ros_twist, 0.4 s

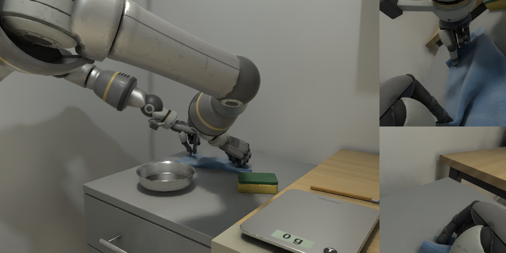R 795 -142 731, 48 23 -85, 43 -90 0, 9, tips 15 25 104, 14 55 104, 6 37 57, -8 34 51, -17 34 47. L 761 7 742, 20 -13 -97, -56 79 -23, 0, tips 10 -32 105, 14 -42 105, 5 -38 53, -8 -36 47, -18 -35 43. Camera -64 -654 1046, 76 62 -20, 63 -77 0

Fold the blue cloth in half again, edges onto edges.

right_twist: {linear: {x: -0.003, y: -0.001, z: 0.018}, angular: {x: 0.00, y: 0.00, z: 0.00}}
right_gripper: {position: 0.010}
right_thumb: {thumb_x: -0.003, thumb_y: -0.006, thumb_z: 0.003}
right_index: {index_x: -0.002, index_y: 0.005, index_z: 0.003}
right_middle: {middle_x: 0.000, middle_y: 0.000, middle_z: 0.003}
right_ring: {ring_x: 0.000, ring_y: 0.000, ring_z: 0.002}
right_little: {little_x: -0.002, little_y: -0.001, little_z: 0.002}
left_twist: {linear: {x: 0.000, y: 0.000, z: 0.000}, angular: {x: 0.00, y: 0.00, z: 0.00}}
left_gripper: {position: 0.000}
left_thumb: {thumb_x: 0.000, thumb_y: 0.000, thumb_z: 0.000}
left_index: {index_x: 0.000, index_y: 0.000, index_z: 0.000}
left_middle: {middle_x: 0.000, middle_y: 0.000, middle_z: 0.000}
left_ring: {ring_x: 0.000, ring_y: 0.000, ring_z: 0.000}
left_little: {little_x: 0.000, little_y: 0.000, little_z: 0.000}
